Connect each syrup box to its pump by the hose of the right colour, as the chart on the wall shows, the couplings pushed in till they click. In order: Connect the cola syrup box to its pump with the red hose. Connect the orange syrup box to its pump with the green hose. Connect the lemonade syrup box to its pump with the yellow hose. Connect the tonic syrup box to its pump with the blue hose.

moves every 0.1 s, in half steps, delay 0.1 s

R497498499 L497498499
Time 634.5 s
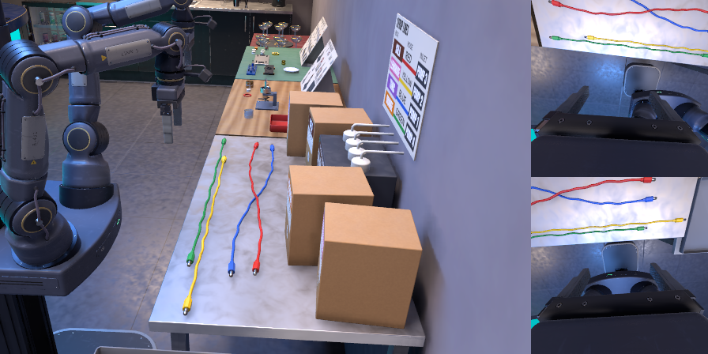C527 R449614528500600500499500400110e390562477 L444600618500600500499500400110e369564613

B501504500
B504513499
B508526498
B512538497
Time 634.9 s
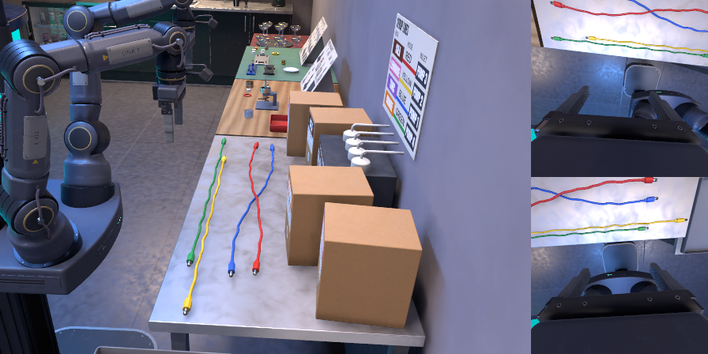C527 R450614531500600501499501400110e391562479 L445600620500600501499501400110e369564615

B514549497
R500500504 B516555496
B518561496
B518560496
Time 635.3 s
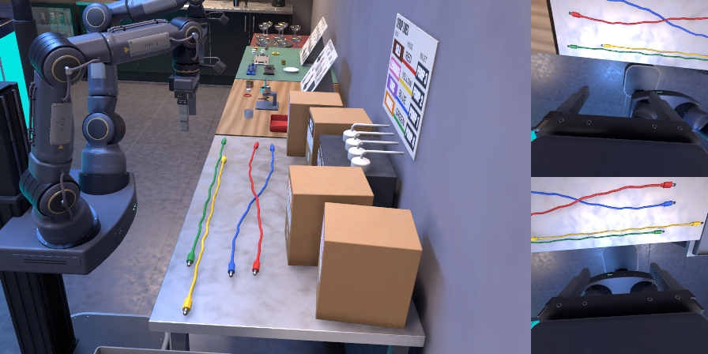C527 R457614552500600500498500400110e396562499 L452600641500600500498500400110e376564635

B517558496
B515551496
B513543497
B510533498
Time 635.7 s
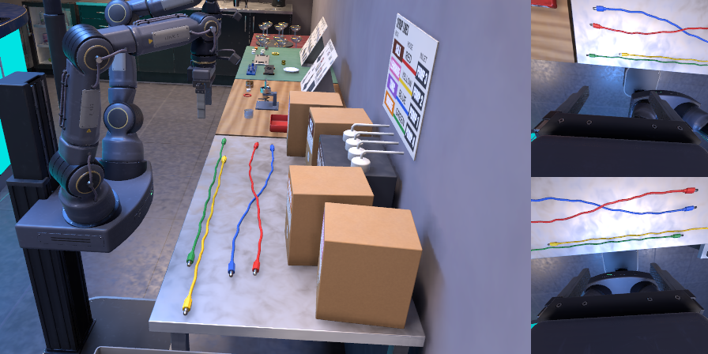C527 R465614575500600500496500400110e403562522 L461600664500600500497500400110e385564658

B506520499
hold
hold
hold
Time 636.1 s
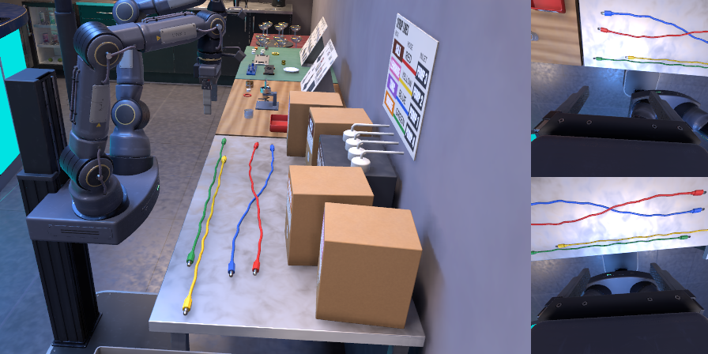C527 R467614580500600500496500400110e406562531 L463600670500600500497500400110e388564668

hold
hold
hold
hold
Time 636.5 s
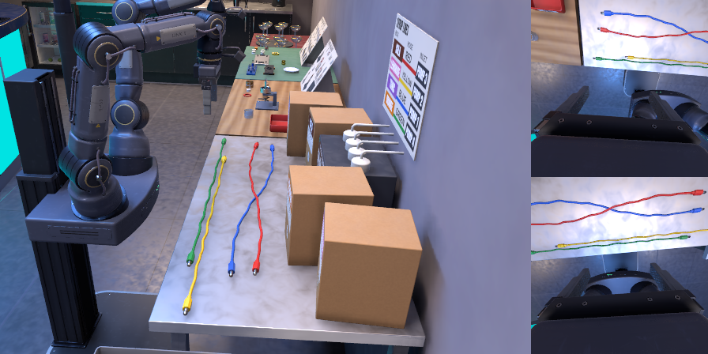C527 R467614581500600500496500400110e407562532 L464600671500600500497500400110e389564668

R503508486499506498460 L502510499501494497460
R512520471497514497460 L509522505503488497460
R520530458494522496460 L514534509505482496460
R522538448493528494460 L522544511506476493460
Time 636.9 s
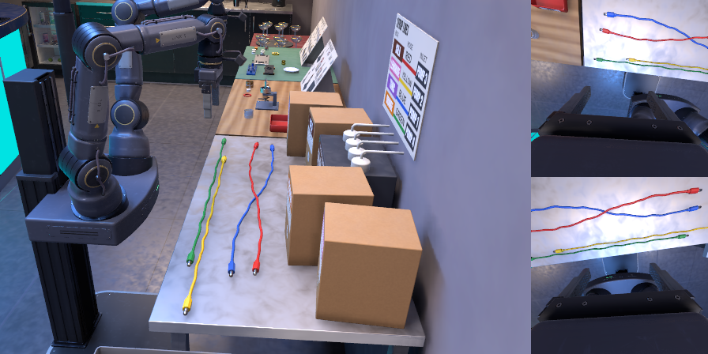C527 R469617577501600499490499401101e406562531 L465604671501600502503501400096e388564668

R523544439493532492460 L524552512505472491460
R527546433493534492461 L525554514507470491465
R529544432493536492500 L525556514507468491500
R529544432493536492500 L527558513507468491500
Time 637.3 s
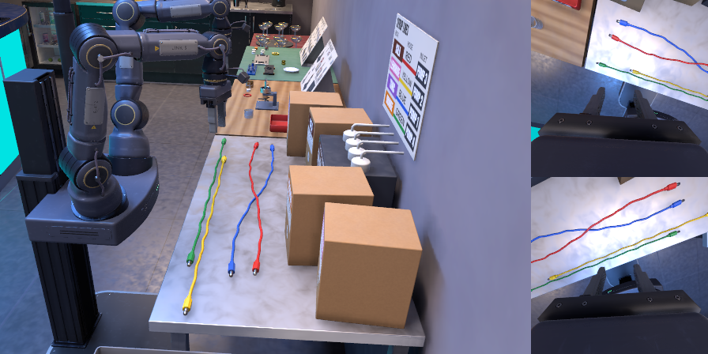C527 R475627564505600492466494406043e405562528 L471615674506600507524505403045e389564668

R527544433493534492500 L526558516508470493500
R527544433493534492500 L524556516508470493500
R530544434491534493500 L525554518507470491500
R530548434491536493500 L526558517507470491500
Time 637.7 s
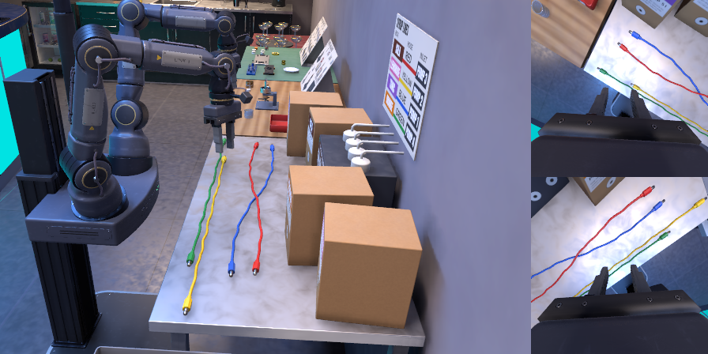C527 R481636550507599485443492419040e407563527 L477628678509599514546508411040e393564668

R528548435492536490500 L528558517507470491500
R528546435492536490500 L527556515507470491500
R528544435493534492500 L525554514507470491500
R528544435493534492500 L526554516507470491500
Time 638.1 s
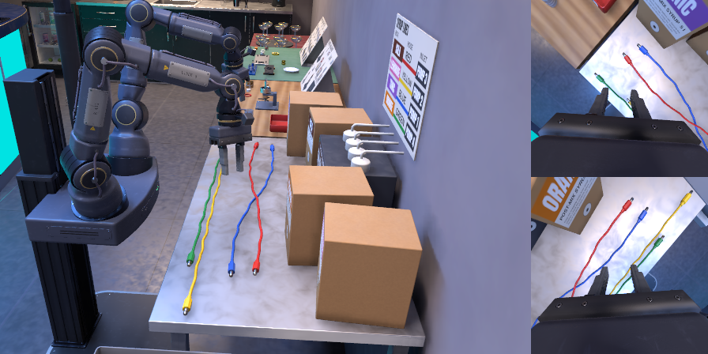C527 R487647536507597477423491437040e411564528 L483640681512597521565509424040e399565668

R528544435491534493500 L524556516507470491500
R528546435491536493500 L524556516507468491500
R528546435492536490500 L524558516505468491500
R527548433492534490500 L523558514505470491500
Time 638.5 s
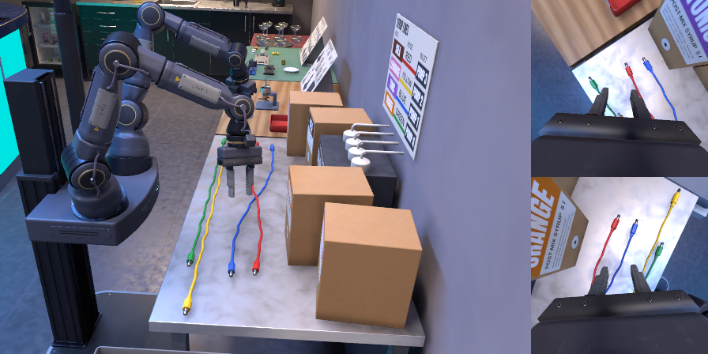C527 R493657522505595469409492460040e419566531 L489653685512595529581507442040e408566667

R525546434493534492500 L523556514508470493500
R526544436493534492500 L525556514508470493500
R529544437493534492500 L525556514507470491500
R527542438491534493500 L521554515507470491500
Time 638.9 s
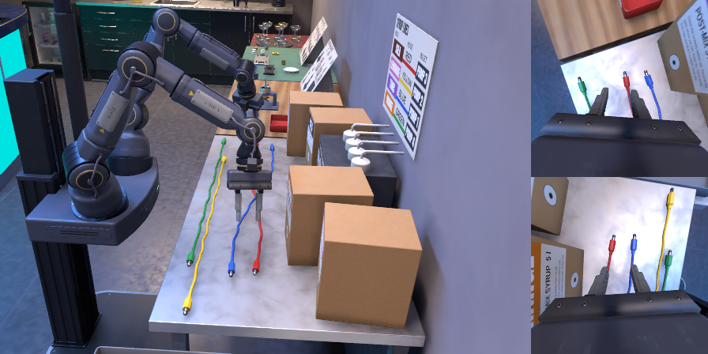C527 R499667508501593463401495485040e430572533 L495666688510593535592505462040e420570666

R524540441491532493500 L520548513507474491500
R520534453493526494500 L519536510506478493500
R514524464496518495500 L511526506505484496500
R508514477499512496500 L509518505503490497500
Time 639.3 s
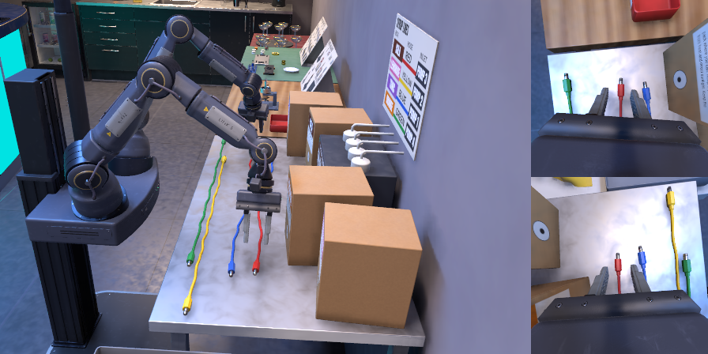C527 R504675496496591458400499507040e441579535 L499676691507591541598501480040e431574663

R502506488 L503508503501494497500
hold
hold
hold
hold
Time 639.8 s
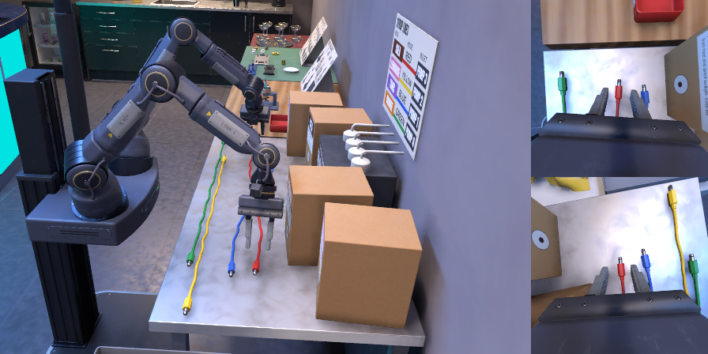C527 R505677494495591458401500511040e443582534 L500677691507590542599500484040e434576663

hold
L496496500
R496498501
hold
R497498499
hold
L497500499
R498508501 L497508499
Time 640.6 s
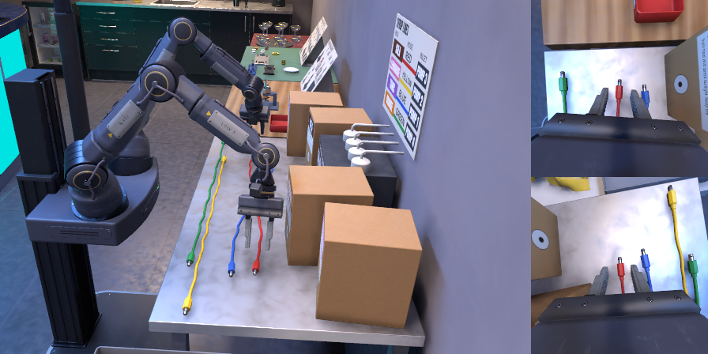C527 R505677494495591458401500511040e443582534 L500677691507590542599500484040e434576663

R498518501 L497516499
R497526499 L498524501500498500500
R496530500499498498500 L498532501
R496544500 L498546501500498500500
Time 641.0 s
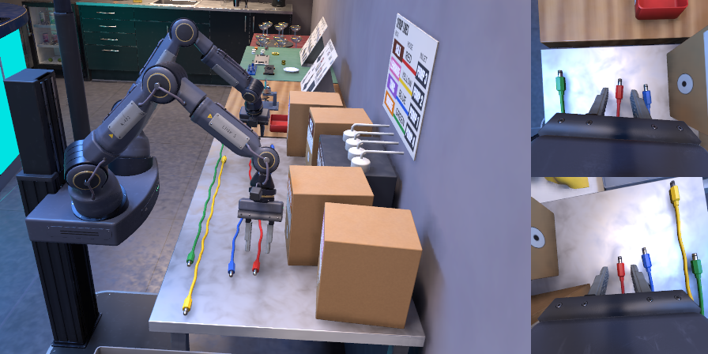C527 R505680494495591458401500511040e444583534 L500680691507590542599500484040e436577662

R496556500 L498554501500498500500
R497548499 L499546498
R498526501 L499524498
R496514500500500500500 L497512499
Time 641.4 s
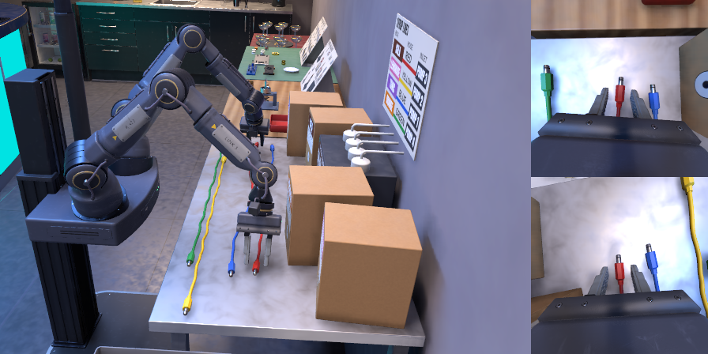C527 R505691494496590457401501510040e449587536 L500691691506590542599501486040e442582661

R496510500 L498506501
L498504501
hold
hold
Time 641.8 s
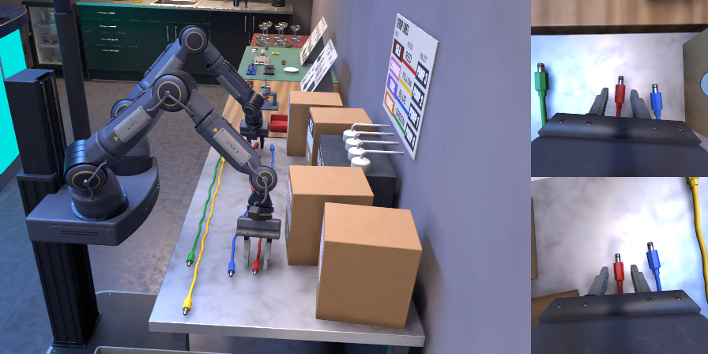C527 R504693495496590457401501510040e450588536 L500693691506590542599500485040e443582661

R499500498500500500460 L497500499500500500460
hold
hold
hold
hold
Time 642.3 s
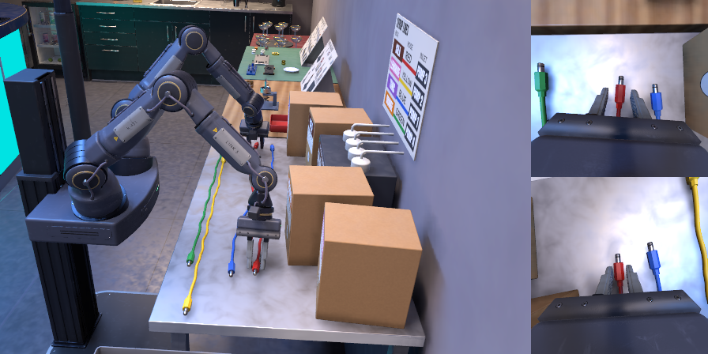C527 R504693495496590457401500510017e450588536 L500693691506590542599500485040e443582661

R498500501
hold
hold
hold
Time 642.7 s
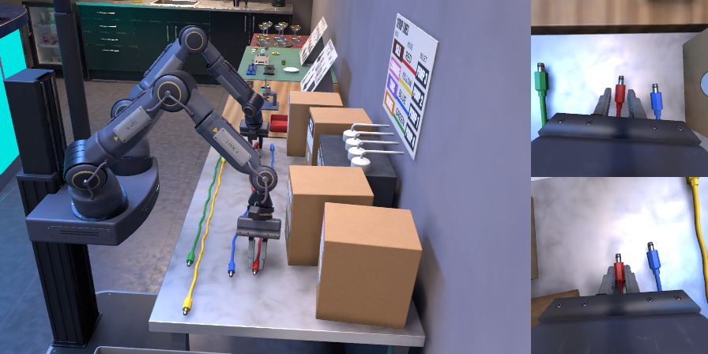C527 R504693495496590457401500510017e450588536 L500693691506590542599500485022e443582661

hold
hold
hold
R497494499 L498492501
R497482499 L496482500
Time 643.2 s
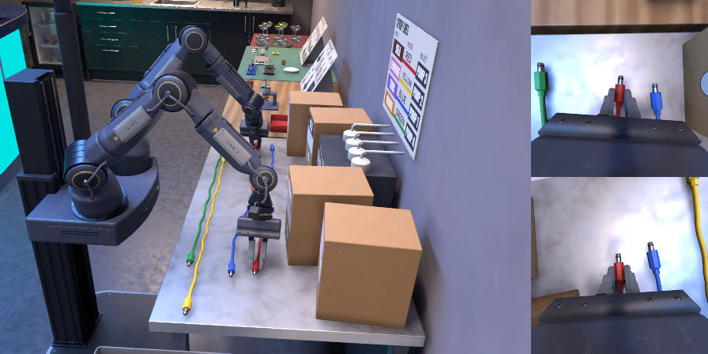C527 R504693495496590457401500510017e450588536 L500693691506590542599500485016e443582661

R496462501 L497462499
R496444501 L499444498
R496430501 L499430498
R498418501 L499420498
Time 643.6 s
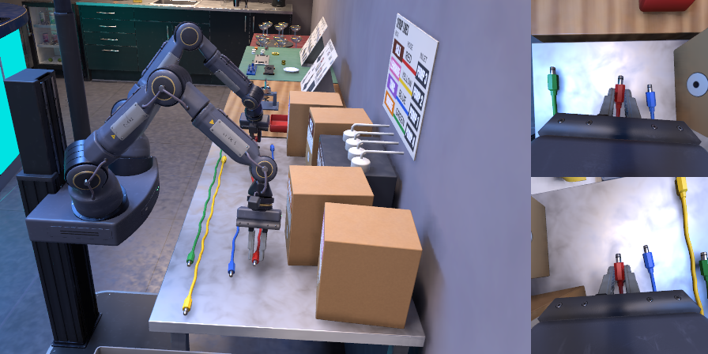C527 R504684495496590457401501510017e446585535 L500684691506590542599500485016e439579662

R499420498 L497420499
R497426499 L495430498
R497440499 L496442500
R498452501 L497454499
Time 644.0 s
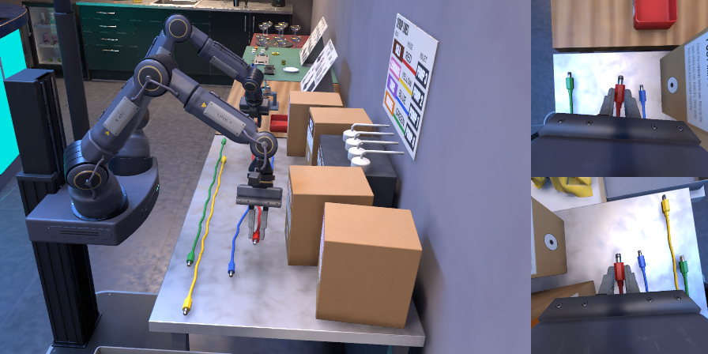C527 R504668495496590458401501510017e439578534 L500668691506590542599500485016e430573662

R497472499 L498470501
L498486501
hold
hold
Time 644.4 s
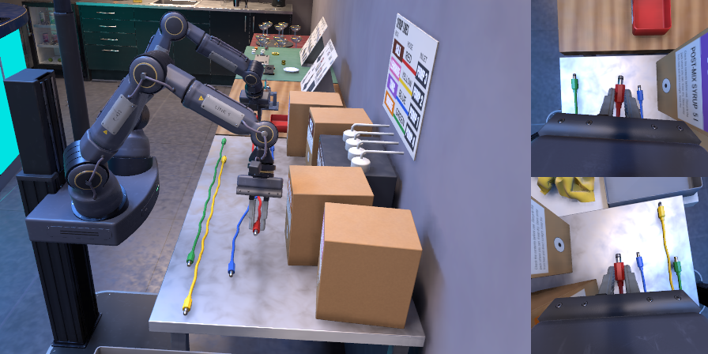C527 R504663495496590457401500510017e437576534 L500663691506590542599500485016e427572662

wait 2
R493490503501490502500 L497490499500506500500
R488480507501480502500 L499478496499516503500
R482470509501474502500 L498468494499522503500
R478466511501468504500 L497464493500528504500
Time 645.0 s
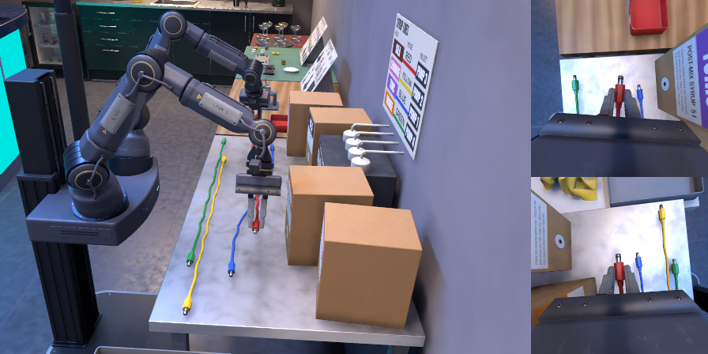C527 R503661496498590457400500503017e434575533 L500661691507591542598501480016e426571663

R477462512502464506500 L496462491498530505500
R475460512502462506500 L498460490498532505500
R473460513502462506500 L498460490498532505500
R474462517502462506500 L497462488498532505500
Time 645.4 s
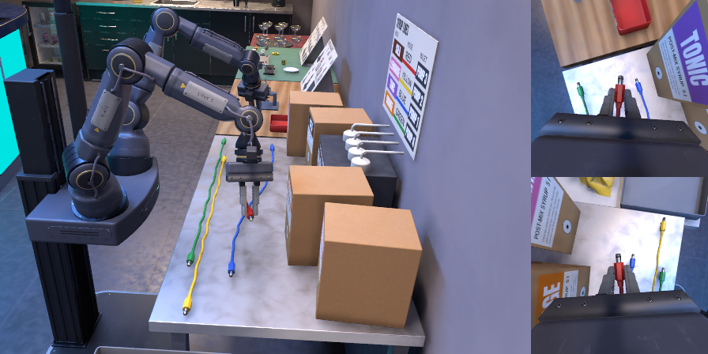C527 R499653498506591459403497477017e424569530 L499653689513591538591504459016e419569664

R478468522502462506500 L498468484500532504500
R483474528501462504500 L499474481500532504500
R490482539503462503500 L503482475499532503500
R495486547503462501500 L503486471496532501500
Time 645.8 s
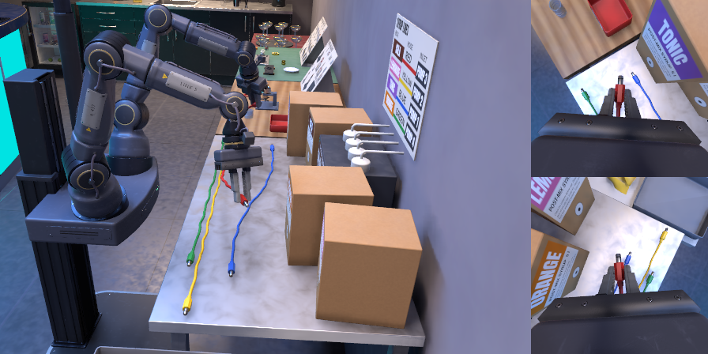C527 R494647503514592463413494451017e413565525 L499647686519592534579507439016e414567665

R502492558503462501500 L504492466496534500500
R506496564504462500500 L505494464497534499500
R508496568504462499500 L508498460497532499500
R509496570504460499500 L509500458497532499500
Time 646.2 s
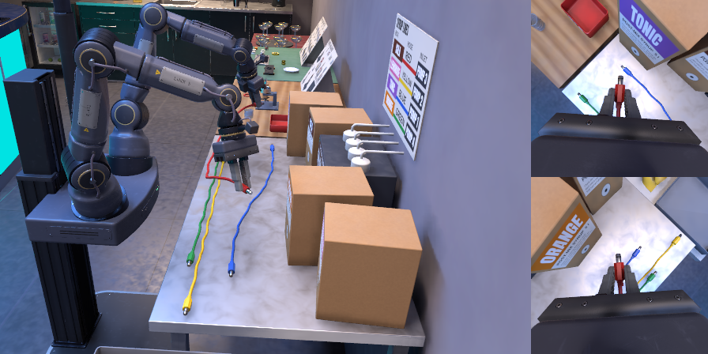C527 R495645515523593471431494428017e409564523 L501645679526593527561506421016e411567666

R515500576504460500500 L512504454496532500500
R524506581505462502500 L515508451494534502500
R531514589506464504500 L522514446496532506500
R536522595507464506500 L530518441497530508500
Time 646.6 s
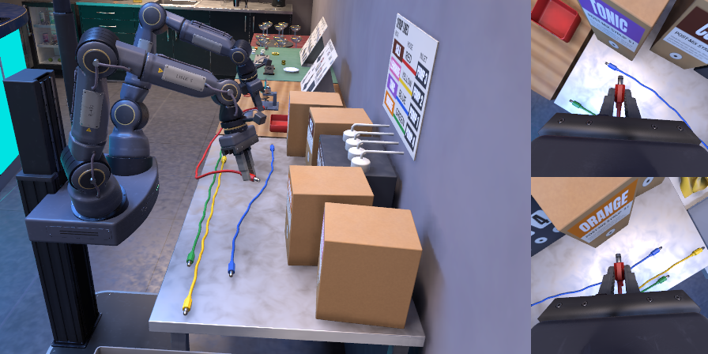C527 R500646533530594482457497410017e412564526 L504646668531594516538503407017e413567666

R544526599506466509500 L535524436497528508500e552518501
R549528597506470510500 L537528436495526509500
R552530593504474511500 L539530441496522510500
R555532590504476509500 L542532442496520510500
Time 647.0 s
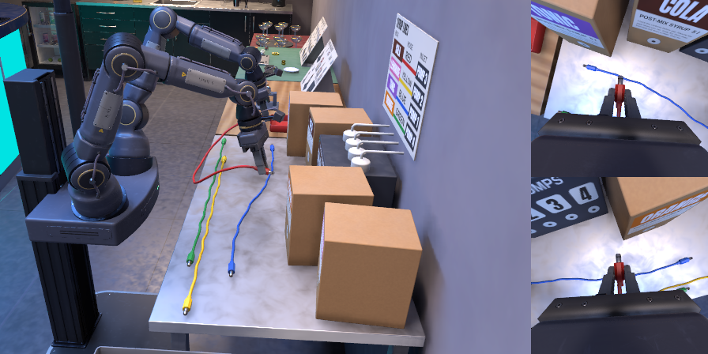C527 R509651552527596492478498403017e423568532 L511651656528596509520503402017e421570666

R559542582504480505500 L546542449499516507500
R561552566504484499500 L552554458498514501500
R564570546503488490500 L557568471498510490500
R563582529501492480500 L559580485498506479500
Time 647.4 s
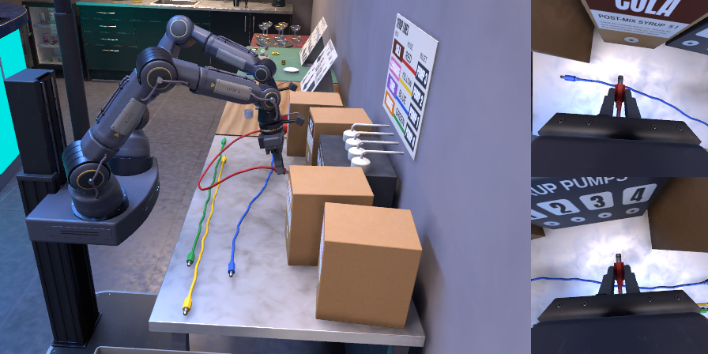C527 R524662570525597499494500400017e443581544 L523663644524597503506502400017e439579662

R554580511501496476500 L551576497499502477500
R543570500501498476500 L541568501499502477500
R533552496501500480500 L530550501501500480500
R520532496499502487500 L520532501501500487500
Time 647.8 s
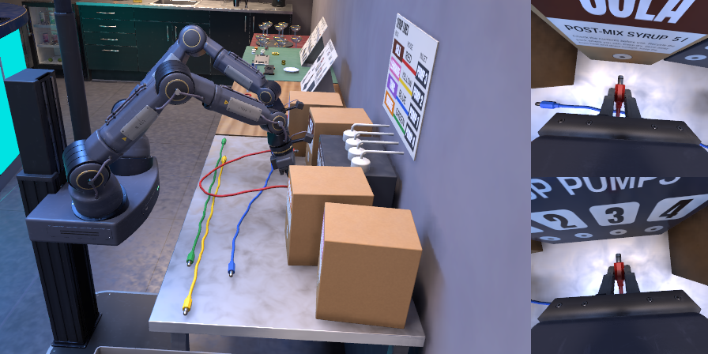C527 R535677573537593500497501400017e448587547 L533677643537593501504500400017e445583661

R507514497500502494500 L508514499
hold
hold
hold
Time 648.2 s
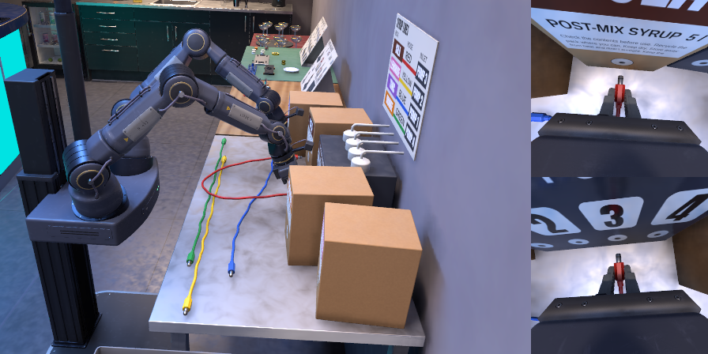C527 R538682572543590499496501400017e449589549 L535682643542591502504500400016e447585659

hold
R499498498
R499498496
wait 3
R513496499500498500500 L511496500
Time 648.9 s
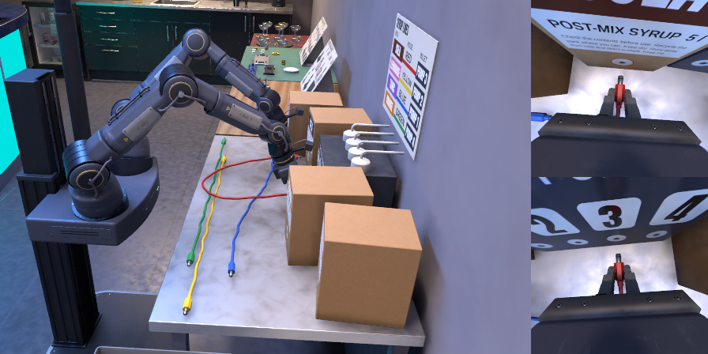C527 R538681572543590499496501400017e449589549 L535682643542591502504500400016e447585659

R527496498 L523494499
R529498497500498500500 L525496499
R525500497 L519498499
R522498500 L519496499
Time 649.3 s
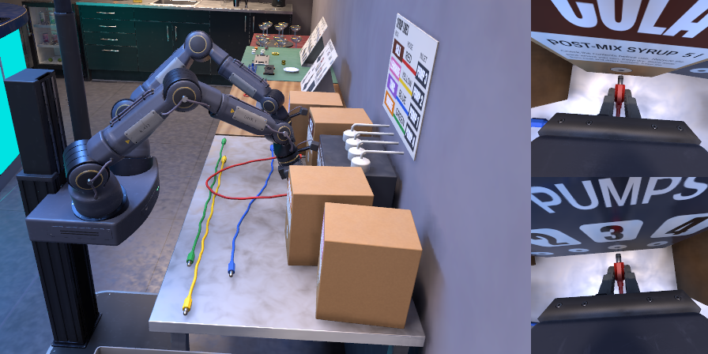C527 R542681571542591499497500400017e452592548 L540681643542591502504500400016e449587659

R523498499 L522496500
R527498498 L524496501
R531498496 L528498500
R525498497 L523498499
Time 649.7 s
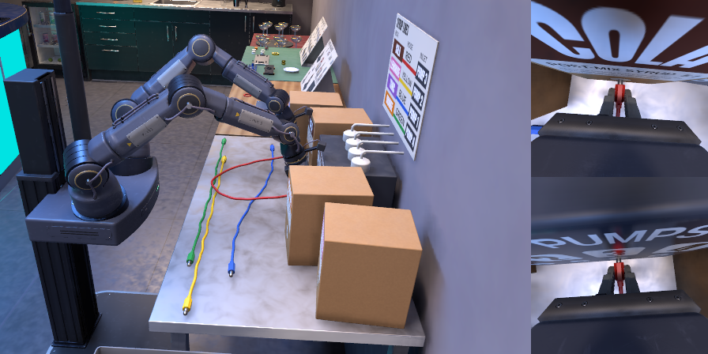C527 R547681571542591499498500400017e455596548 L544681643541591502504500400016e452590659

hold
R506498498 L502498499
R497498497 L493498499
R495498498 L491498499
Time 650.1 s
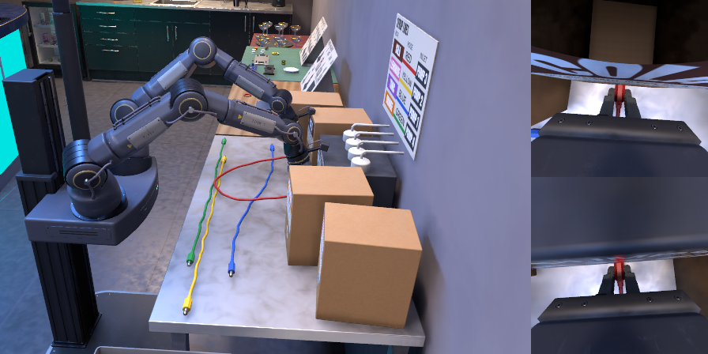C527 R549681571541591499498500400017e456598549 L545681643541591502504500400016e453592659

R495498498 L491498499
L493498499500498500500
hold
hold
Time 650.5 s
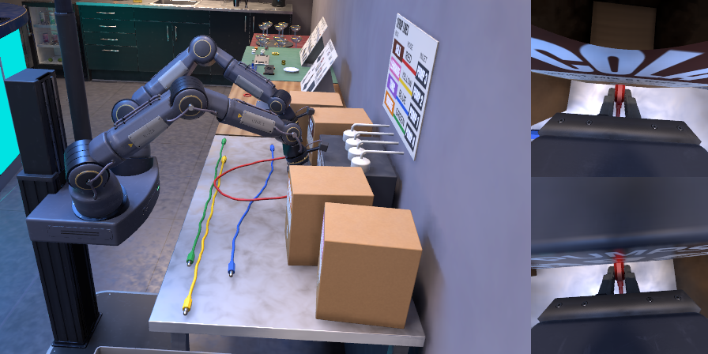C527 R549681571543591500498501400017e455596548 L545681643543590502504500400016e452590659

R495498498500500500524 L493498499500500500524
hold
hold
L491498499501500502500
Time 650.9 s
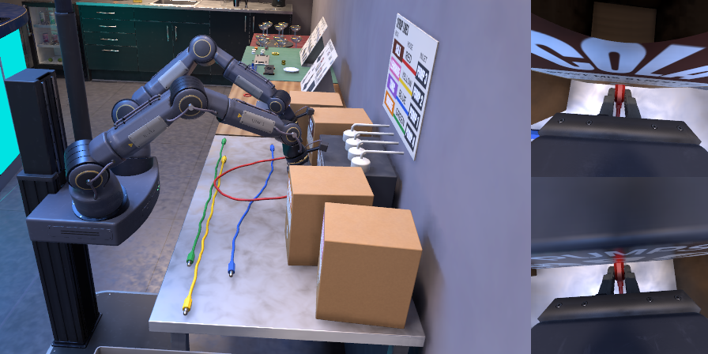C527 R548681571542591500498501400029e455596548 L545681643543590502505500400017e452590659

hold
hold
R497496499 L499496498
R488482498 L490482497
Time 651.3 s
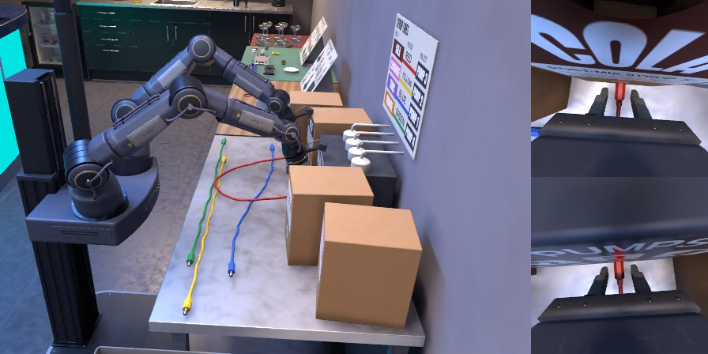C527 R548681571542591500498501400041e455596548 L544681644543590502505500400040e452590659

R475464497 L477464496
R458450491500506500500 L460450501500496500500
R442446480500512500500 L446444511500488500500
R433462462500522500500 L439462526500478500500
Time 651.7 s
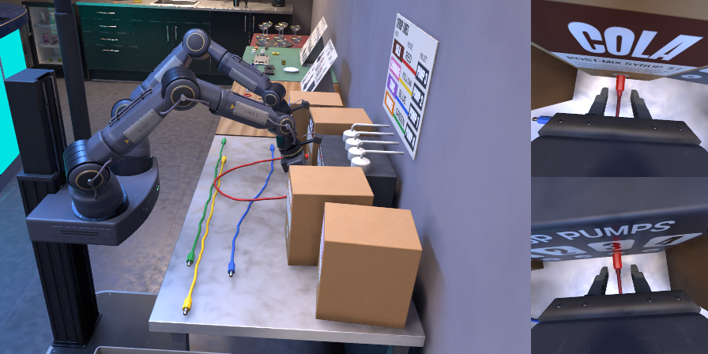C527 R542673570542591498495501400041e450590547 L539674644543590503507500400040e447585659

R434484447500532500500 L439484537500470500500
R433496441500538500500 L440496543500464500500
R433498441500538500500 L440496543500464500500
R435498440499536503500 L440496543501466502500e468480500
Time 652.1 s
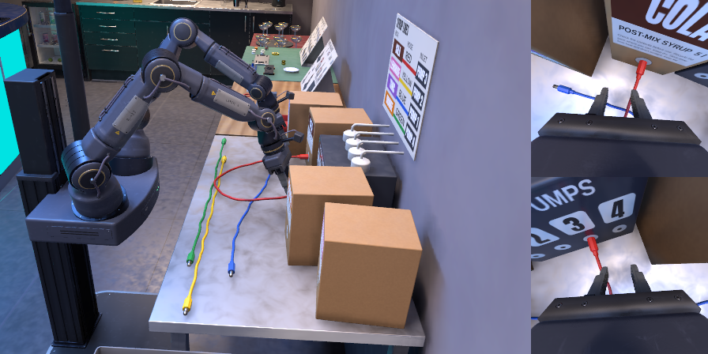C527 R528670560542590489472501404041e439579547 L526670652541590512529500404040e437576658

R434498438499538503500 L439498546501464502500
R434500438500536500500 L441500545500464500500
R434500438500536500500 L441500545500464500500
R434500438498536501500 L439498546500464500500
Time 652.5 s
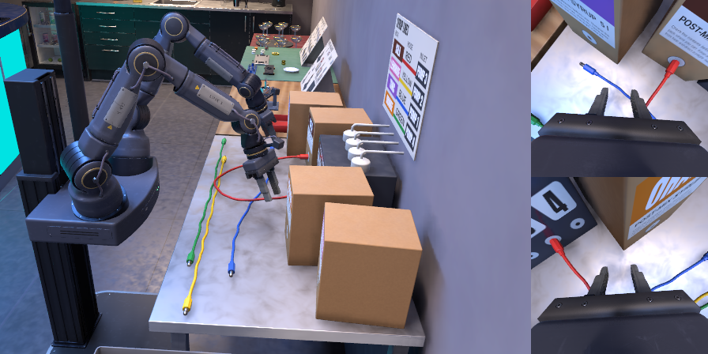C527 R512670545536591477444501417041e428571547 L512670664536590524556500417040e428571658

R436500442498536501500 L439498546501466502500
R436502442500538500500 L439500546501466502500
R435502440500538500500 L439502546500464500500
R435504440500536500500 L442502545500464500500
